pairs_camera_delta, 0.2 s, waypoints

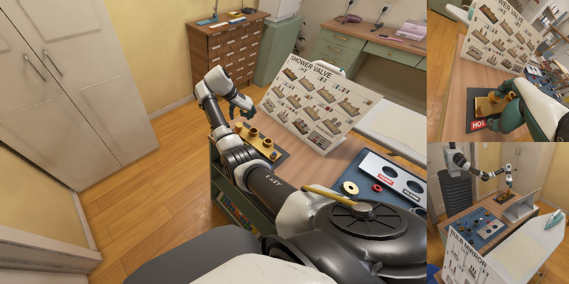R 118 -113 763, 0 63 77, 99 -8 7, 55, tips 14 12 125, 24 81 125, 6 82 126, -10 40 66, -22 39 60. Base. Head -25 50. Camera 643, 0 -63 -77

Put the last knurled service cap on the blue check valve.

position x=+0 y=+0 z=+0 thumb thumb_x=+0 thumb_y=+0 thumb_z=+0 index index_x=+0 index_y=+1 index_z=+0 ring ring_x=+0 ring_y=+0 ring_z=+0 little little_x=+0 little_y=+0 little_z=+0 | base forward=-2 left=+0 turn_left=-1.0 | head pan=+0.1 tilt=+0.0
